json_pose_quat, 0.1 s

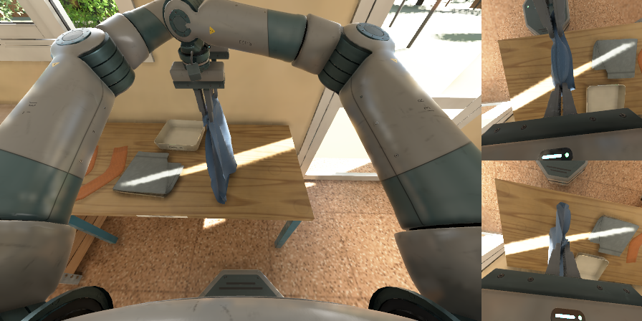R 593 109 420, 15 0 -99, -1 100 0, 8. L 731 106 429, -14 0 -99, -1 100 0, 5. Base. Head 0 49. Camera 136 1 728, 66 0 -76, 0 -100 0
{"right": {"position": [0.593, 0.109, 0.420], "rotation": [0.073, -0.003, 0.997, 0.001], "gripper": 0.008}, "left": {"position": [0.731, 0.106, 0.429], "rotation": [0.069, 0.006, -0.998, -0.001], "gripper": 0.005}, "base": [0.000, 0.000, 0.000], "head": [0.001, 0.851]}

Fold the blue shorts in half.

{"right": {"position": [0.589, 0.097, 0.438], "rotation": [0.072, -0.007, 0.997, 0.001], "gripper": 0.006}, "left": {"position": [0.727, 0.098, 0.447], "rotation": [0.070, 0.010, -0.997, 0.004], "gripper": 0.000}}
